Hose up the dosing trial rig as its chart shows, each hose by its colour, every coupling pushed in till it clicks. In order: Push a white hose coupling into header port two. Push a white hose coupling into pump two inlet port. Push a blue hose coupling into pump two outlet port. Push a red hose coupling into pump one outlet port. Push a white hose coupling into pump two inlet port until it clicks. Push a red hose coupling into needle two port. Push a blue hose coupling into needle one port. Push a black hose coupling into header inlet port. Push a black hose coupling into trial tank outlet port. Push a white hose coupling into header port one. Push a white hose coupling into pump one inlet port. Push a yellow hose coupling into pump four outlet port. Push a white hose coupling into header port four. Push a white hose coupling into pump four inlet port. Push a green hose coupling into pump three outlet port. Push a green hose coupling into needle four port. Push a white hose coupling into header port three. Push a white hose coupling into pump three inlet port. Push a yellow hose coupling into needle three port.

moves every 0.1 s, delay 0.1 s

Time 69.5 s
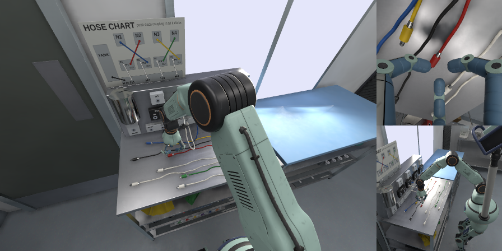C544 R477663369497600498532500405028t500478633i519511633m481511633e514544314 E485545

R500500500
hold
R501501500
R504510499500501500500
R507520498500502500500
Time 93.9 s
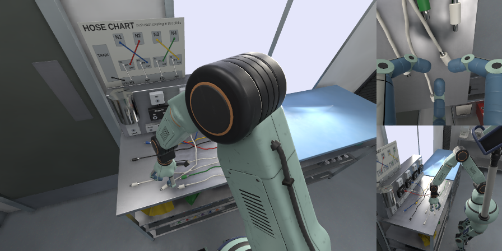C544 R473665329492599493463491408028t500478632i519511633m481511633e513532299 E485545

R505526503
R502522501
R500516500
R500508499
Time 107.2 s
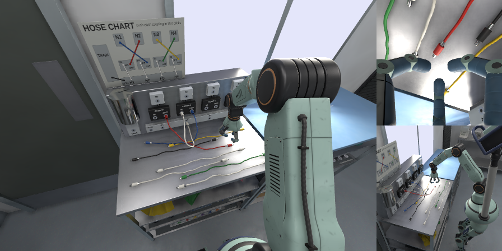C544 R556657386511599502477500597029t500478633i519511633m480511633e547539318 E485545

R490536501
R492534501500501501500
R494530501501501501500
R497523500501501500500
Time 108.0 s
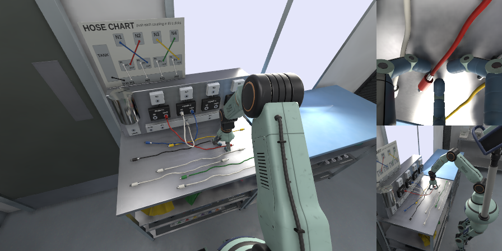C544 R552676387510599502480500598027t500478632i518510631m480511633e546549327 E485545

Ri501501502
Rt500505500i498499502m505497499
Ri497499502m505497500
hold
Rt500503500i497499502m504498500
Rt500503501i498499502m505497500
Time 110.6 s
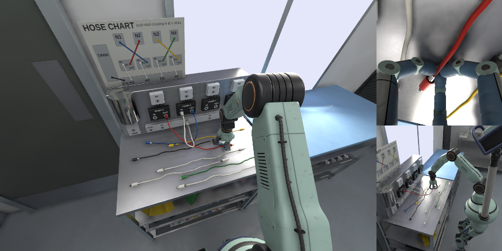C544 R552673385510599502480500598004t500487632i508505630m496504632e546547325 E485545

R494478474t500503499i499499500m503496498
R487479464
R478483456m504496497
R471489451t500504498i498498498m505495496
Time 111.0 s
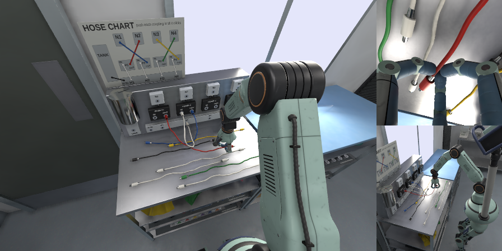C544 R548665373510599503480499598004t500486633i508506631m496505633e543535314 E485545

R466493450t500505497i497497497m506495495
R463496452t500506497i496497497m507494494
R459498454i495496497
R456499456t500507496i494496496m508493493
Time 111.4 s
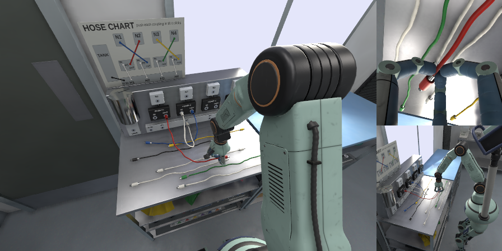C544 R533662352510599503480499598004t500487632i508506631m496504633e536527303 E485545

R454498460
R453495462499499500500
R451491463499498500500
R452486465499496500500
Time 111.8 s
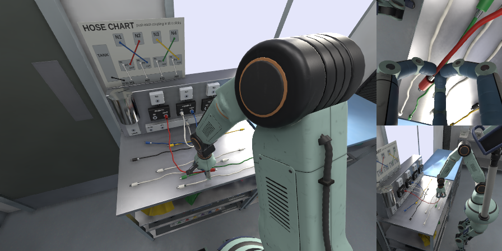C544 R514661335511599503479499598003t500487632i508506631m496504633e528523293 E485545

R455475470499493501500
R462463476499490500500
R474452487499486500500
R485444497499482500500
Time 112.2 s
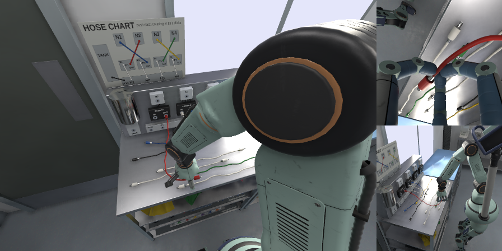C544 R495645322511599505464499593003t500487632i508506631m496504633e529517280 E485545

R497441509500477499500
R505444520500473499500
R510452531500470499500
R512461539501468498500
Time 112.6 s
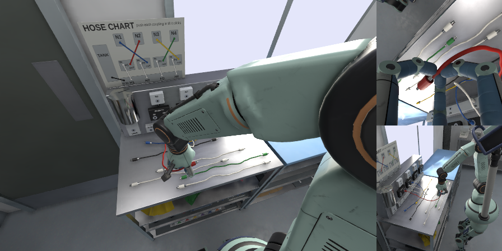C544 R496621330509599510432499573003t500487632i507506631m496504633e539512270 E485545

R512471548502467498500
R511480554502467499500
R510489559502468499500
R509495562502470499500
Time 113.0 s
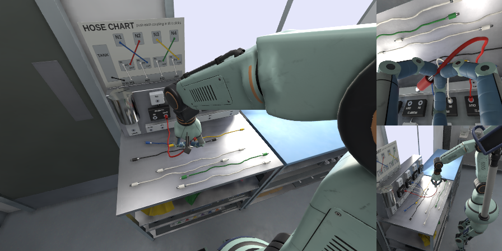C544 R501612349505599515407499538002t500487632i507506631m496504633e538514275 E485545

R507499563502473499500
R505502563503474500500
R503504562503476500500
R501505559502480500500
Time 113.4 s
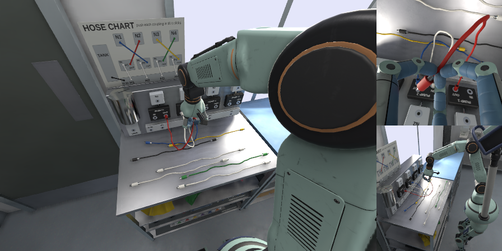C544 R503612375500598518400500498002t500488632i507506631m496504633e534521291 E485545

R499506554502484501500
R497507548502487501500
R497506539502491500500
R496505532502495500500
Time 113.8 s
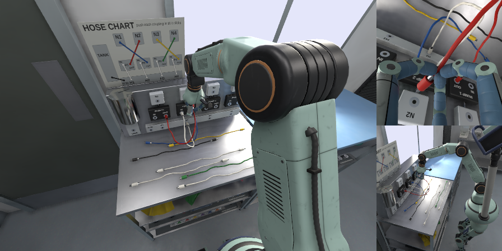C544 R502615399495598519403500475002t500488632i507506631m496504633e531531307 E485545

R496503524501497501500
R496503517t500505497i496496496m507495494
R498502509501500500500t500505498i497496497m506495495
Rt500503499i500498499m504496497
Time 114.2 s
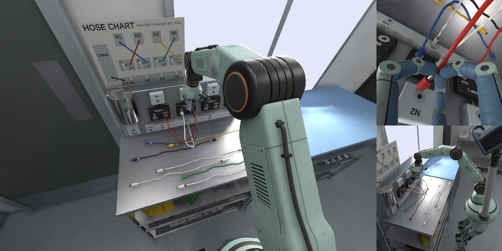C544 R501616406494598519404500472002t500488632i507506631m496504633e530537313 E485545

hold
Ri499498499
R499500501500499500500
R498499504500495500500
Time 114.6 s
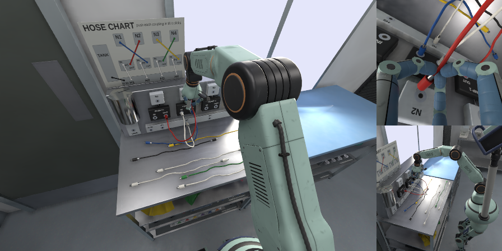C544 R500616407494598520404500472003t500487633i508506632m496504633e530537313 E485545

R497499507500492500500
R496499508500491500500
R496500507500491500500
R497502506
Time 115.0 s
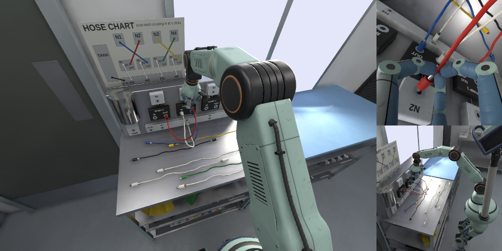C544 R499615409492598519408500461003t500487633i508506632m496504633e529540316 E485545

R497502505
R496502504
R497502504
R498501505t500504498i498497498
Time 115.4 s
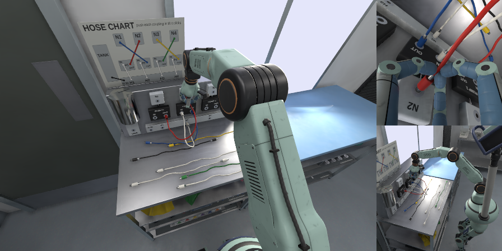C544 R497616411492598519409500459004t500487633i508506632m496504633e528542318 E485545

R498500506i497497497m505495495
Rt500505497i496496497m506494494
Rt500506497i495496496m506494494
R499499504t500506496m507493493
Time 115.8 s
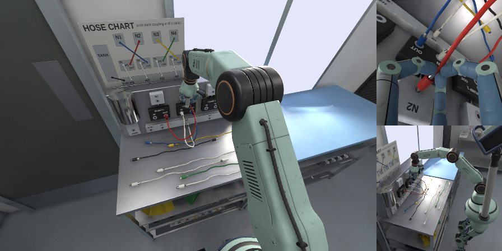C544 R497617412492598519409500459003t500487632i508506632m497505633e528543319 E485545

Rt500507496i494495495m508493493
hold
hold
R499499505501500501500
R498497505505503502500
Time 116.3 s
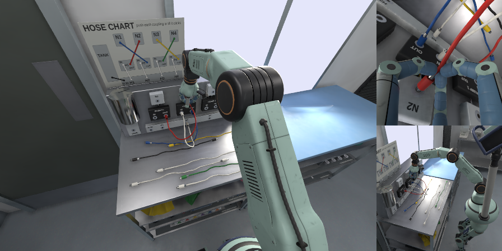C544 R497616412492598519409500459003t500488632i508506632m497505633e528543319 E485545

R498495505508507503500
R499493504510509504500
R499495505511509504500
R499496507512506503500
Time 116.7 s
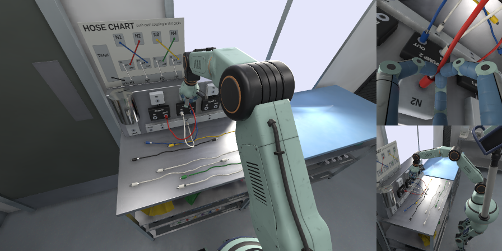C544 R497615413489594533405500470003t500488632i509505632m498505633e530536313 E485545

R498497509513502503500
R498498511511500503500i493496495
R497499513508500503500
R496501515505500502500
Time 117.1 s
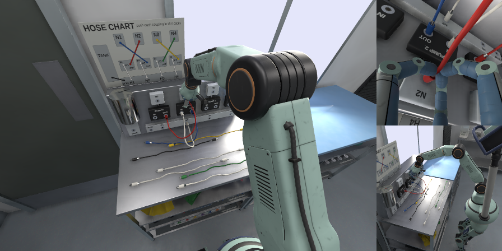C544 R496613416487588546404500472003t500488632i510505632m499505632e531532309 E485545

R496501514
R496498511
R496497510
R494499509
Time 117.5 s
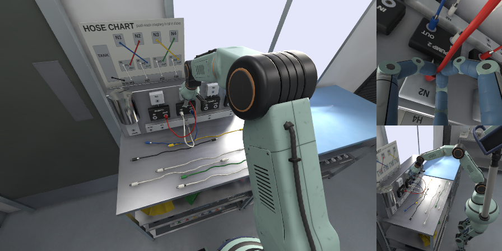C544 R496613417486587548404500472004t500487632i511505631m500505632e530533310 E485545

R493501508
R495503509
R497504510
R499502510
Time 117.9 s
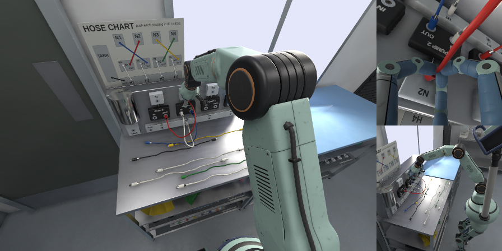C544 R496614417486586548404500472004t500487632i511504631m500505631e530533310 E485545

R500500511
R498500510
R495499509
hold
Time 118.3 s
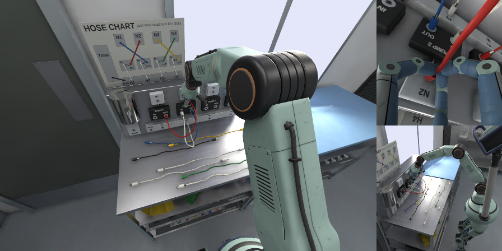C544 R496614417486587548404500472004t500487632i511504631m500505631e530533310 E485545

hold
hold
R497500506t500506497i493498497m503495496
R498499503500500500500t500500499i499501499m495500499
R499498499495500498500t500494500i506505501m485505501
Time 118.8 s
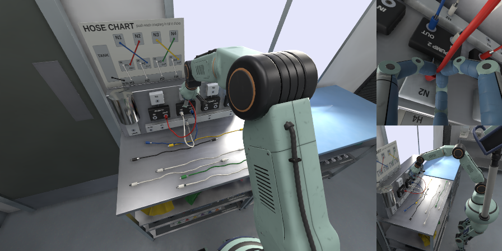C544 R496614417486586548404500472004t500487632i511505631m500505632e530532309 E485545

R501497495489499496500t500491501i508506502m483507501
R504497491483499495500t500492501i508506502m483506502
R505496489482500495500t500496500i504503501m491503501
R503497493488500497500m497500500
